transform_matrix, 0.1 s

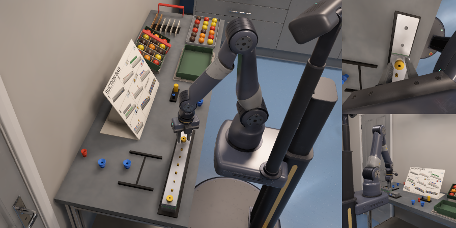R 320 71 84, 0 0 -100, -87 -49 0, 35. Base. Camera 204 1053 1213, 13 -70 -71, -97 -22 5
matrix: 0.494 -0.869 0.002 0.320 -0.869 -0.494 0.003 0.071 -0.002 -0.004 -1.000 0.084; gripper: 0.035
base: 0.000 0.000 0.000

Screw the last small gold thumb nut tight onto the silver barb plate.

matrix: 0.817 -0.577 0.005 0.320 -0.577 -0.817 0.004 0.071 0.001 -0.006 -1.000 0.085
